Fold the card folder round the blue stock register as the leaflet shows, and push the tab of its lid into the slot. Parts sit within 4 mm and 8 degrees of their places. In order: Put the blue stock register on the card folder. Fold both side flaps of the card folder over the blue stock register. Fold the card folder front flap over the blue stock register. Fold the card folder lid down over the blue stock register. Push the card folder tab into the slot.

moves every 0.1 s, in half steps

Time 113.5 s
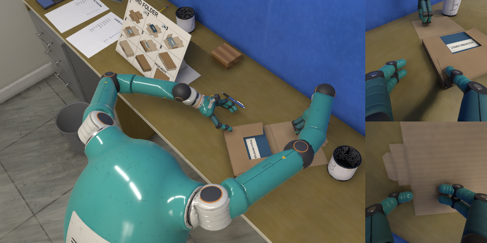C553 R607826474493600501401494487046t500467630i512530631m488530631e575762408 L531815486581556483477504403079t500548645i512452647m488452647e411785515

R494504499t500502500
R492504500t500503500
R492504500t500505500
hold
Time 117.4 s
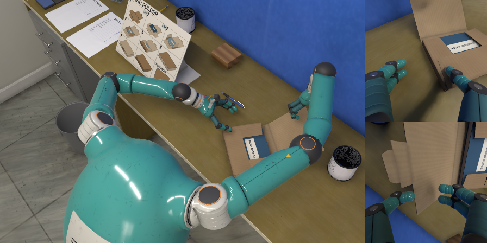C553 R597797472488599500402488487042t500471629i512530631m488530631e577748403 L531815486581556483477504403080t500549645i512452647m488452647e411785515

R480480501499500506500t500502500
R478482501499500506500t500501500
R481482498499500506500t500499501
R485484497499500506500t500497501
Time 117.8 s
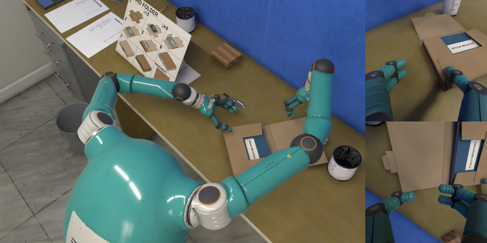C553 R593793472484599500402484487041t500472629i512530631m488530631e577747403 L531815486581556483477504403080t500549645i512452647m488452647e411785515

R487488499499500504500
R492492500t500498500
R496496499
R500500500500500502500
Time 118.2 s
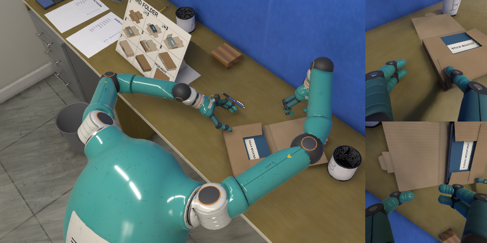C553 R591791472482598499402482487044t500469630i512530631m488530631e577746403 L531815486581556483477504403080t500549645i512452647m488452647e411785515

hold
hold
R509508502
R517518502502500500500 Lt500497501
